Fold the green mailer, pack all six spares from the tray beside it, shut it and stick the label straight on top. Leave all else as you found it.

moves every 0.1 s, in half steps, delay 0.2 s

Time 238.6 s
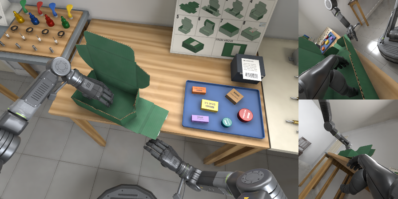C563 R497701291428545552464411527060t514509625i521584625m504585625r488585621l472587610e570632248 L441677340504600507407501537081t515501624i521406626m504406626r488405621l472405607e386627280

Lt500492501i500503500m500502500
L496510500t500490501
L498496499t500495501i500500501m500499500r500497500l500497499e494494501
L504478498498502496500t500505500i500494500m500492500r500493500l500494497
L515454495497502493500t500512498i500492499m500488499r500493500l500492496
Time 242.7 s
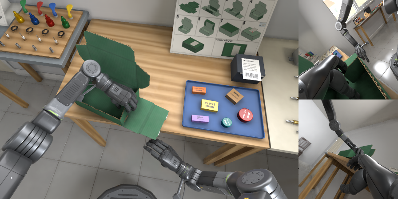C563 R497701291428545552464411527060t514509625i521584625m504585625r488585621l472587610e570632248 L476672326528594483419533548041t516511623i520460618m504451621r488454615l475446609e410627282

Li500493502r501502498l501505498
Li500491503l501505497
Li499488505r500500499l502504497
Li499489505r500499501
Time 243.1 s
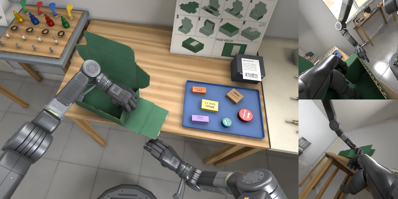C563 R497701291428545552464411527060t514509625i521584625m504585625r488585621l472587610e570632248 L475672326528594483419533548042t516511623i520455618m504451621r489455614l475450606e410627282

Li501496503l501502498
Li501504500l501502498
R500498500502502501500 Li501508498l501503497
R502496504502504501500 Li500506497l501503497
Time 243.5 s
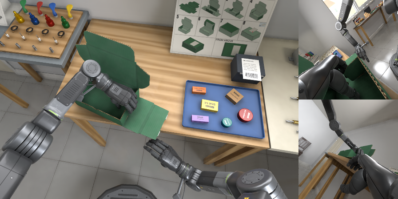C563 R497701291428545552464411527060t514509625i521584625m504585625r488585621l472587610e570632248 L475672326528594483419533548046t516511623i520448622m504451621r489454615l477453603e410627282

R505492508500508500500 Li500507496
R506488509500510500500e518498483 Li499507495
R505482508500510500500 Li499507496l501499501e499498502
R500476504498508499500 Ll500497503
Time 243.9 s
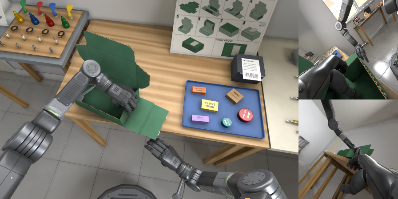C563 R498700292430544556466410528060t514509625i521584625m504585625r488585621l472587610e571632247 L476672326528594483419533548042t516511623i520456618m504451621r489454615l477455601e410627282

R495466504 Li501500501l500498502
R493464500499502497500 Li500495504
R493460500 Li501492505
R492456502498502499500 Li503490505
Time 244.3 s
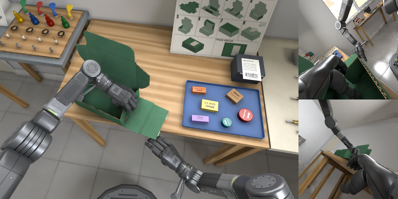C563 R498695293432545558466411530060t514509625i521584625m504585625r488585621l472587610e575629244 L476672326529594483419533548042t516511623i520457619m504451621r489454615l478453603e410626282

R491458503498504499500 Li503492503
R490458505498506499500 Li502498500
R490462508499506497500 Li499504497
R491462513499506497500 Li498506497
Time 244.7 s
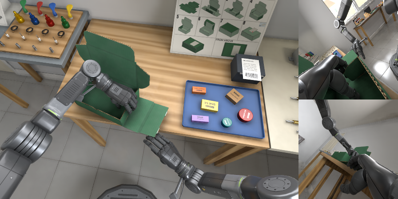C563 R497687294434546559466411532060t514509625i521584625m504585625r488585621l472587610e578624243 L476672326529594483419533548047t516511623i523448623m504451621r489454615l478453603e410626282

R494466517499508497500 Li498506497
R494466520498508499500 Li498509497
R493468519498508499500 Li499509496
R491466521498508499500 Li500508496
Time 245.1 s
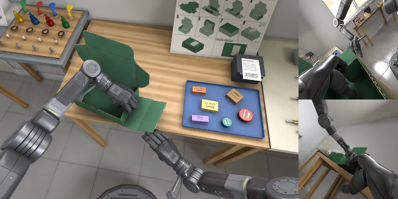C563 R496681297438548562467412535059t514509625i521584625m505583625r488585621l472587610e581620241 L475672326528594483419533548045t514513623i520455619m504451621r489454615l478453603e410626282

R491468521497508498500m499502500 Li500503498
R491468521496506495500 Li501497501
R490470520494506494500 Li500490504
R489470521494506494500 Li502490504
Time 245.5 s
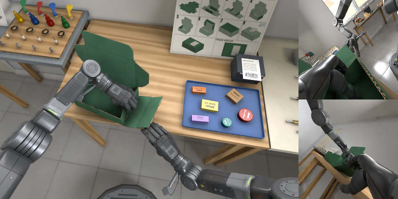C563 R495675301442550564467414538060t514509625i521584625m504584625r488585621l472587610e582617241 L475672326528594483419533548042t514513623i520460617m504451621r489454615l478453603e410626282

R489470521493506496500 Li503489504
R489470524494504494500
R488474523494504494500 Li501501500
R487478520494504494500i500501500 Li498506498
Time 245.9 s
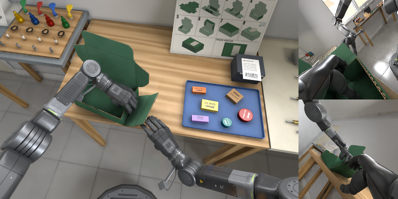C563 R494669306446555564466416543060t514509625i521583625m504584625r488585621l472587610e583614241 L475672326528594483419533548049t514513623i523447622m504451621r489454615l478453603e410626282

R487482516495502497500e497486512 Li498507497
R490486512495502497500 Li498507497
R492490509i500502500m500499500 Li499509496
Ri500503500 Li499509497
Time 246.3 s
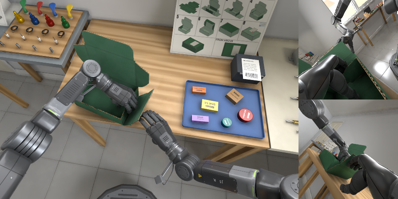C563 R492666309449559563464419547060t514509625i521583625m504585625r488585621l472587610e582612243 L475672326528594483419533548046t514513623i521453620m504451621r489454615l478453603e410626282

hold
Li499502500
Li499496502
Ri499503500 Li500492502
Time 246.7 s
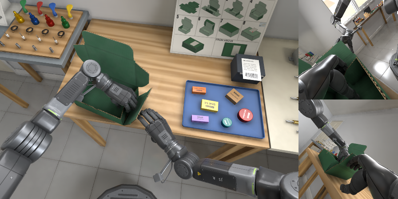C563 R491666310450559563464420547060t514509625i521583625m504584625r488585621l472587610e582611243 L476672326528594483419533548042t514513623i520461618m504451621r489454615l478453603e410627282

Li501493501
Ri500503500 Li502493501
Ri500503500
Li502499500
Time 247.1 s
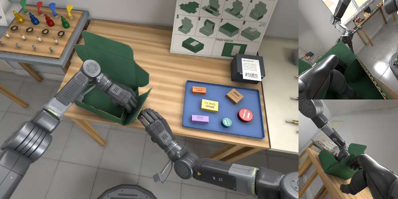C563 R491666310450559563464420547060t514509625i520584625m504584625r488585621l472587610e582611243 L475672326528594483419533548047t514513623i520452620m504451621r489454615l478453603e410627282

R498498499 Li501505499
Li500507499
Ri501502500 Li498507499
Li498507498
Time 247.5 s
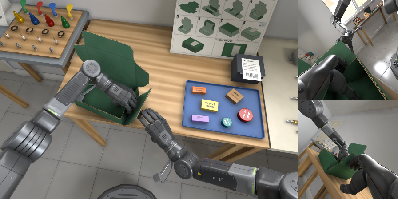C563 R492666310450559563464420547060t514509625i520585625m504584625r488585621l472587610e582611243 L475672326528594483419533548046t514513623i522453620m504451621r489454615l478453603e410627282

Li498506498
Li499504498
Li499499499
Li500493501
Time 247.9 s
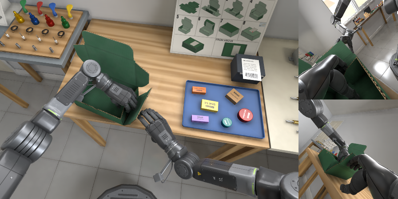C563 R492666310450559563464420547060t514509625i521585625m504584625r488585621l472587610e582611243 L475672326528594483419533548043t514513623i520460619m504451621r489454615l478453603e410627282

hold
hold
hold
hold
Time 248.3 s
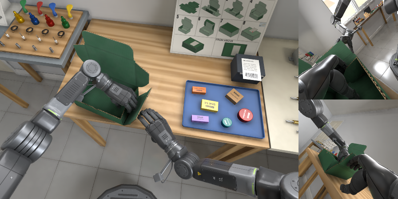C563 R492666310450559563464420547060t514509625i521585625m504584625r488585621l472587610e582611243 L475672326528594483419533548046t514513623i520452620m504451621r489454615l478453603e410627282

hold
Ri501501500 L495498497
L496490495
R498498499 L500478496
L504468493i501503500m501500500
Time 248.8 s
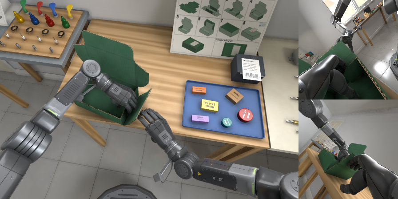C563 R492666310450559563464420547060t514509625i522585626m504584625r488585621l472587610e582612243 L475672326528594483419533548046t514513623i520452620m504452620r489454615l478453603e409627282

L507460493m501499500
Ri499501500 L503456492m501498500
Ri499499500 L500456496m500499500
L497458498502500501500
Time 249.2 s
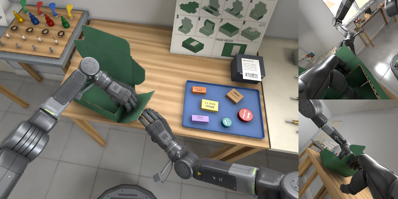C563 R492666310449559563464419547061t514509625i522586626m504584625r488585621l472587610e582611243 L476665325529594483419534547044t515513623i521455620m505452620r489454615l478453603e407627282

L490464501506496506500
L482468505510492511500
L469476511512490515500
Rm501501500 L462480514513490513500m500501500
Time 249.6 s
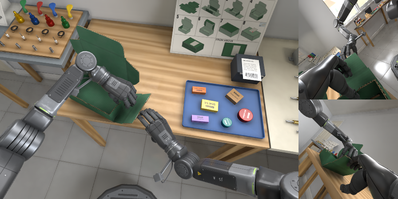C563 R492666310450559563464420547060t514509625i521585626m504584625r488585621l472587610e582611243 L475658326526596487416529546044t515513623i521455620m505451620r489454615l478453603e403625283

L470488509509494508500
Rm500501500 Le484492502
hold
hold
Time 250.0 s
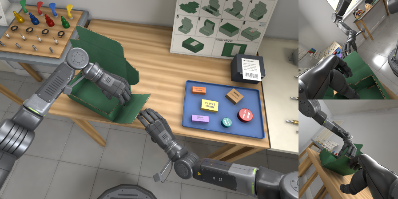C563 R491666310450559563464420547060t514509625i521585626m504584625r488585621l472587610e582611243 L470656328520598494413521544044t515513623i521455620m505452620r489454615l478453603e397624283

L499498497500500500500
L490498501t500479502i500465506m499466506r498465507l493465507
L474500507502498504500t500484502i500455506m499459506r498457507l493458506
L456500517504498505500t500493500i500461503m499466503r499464504l497461500
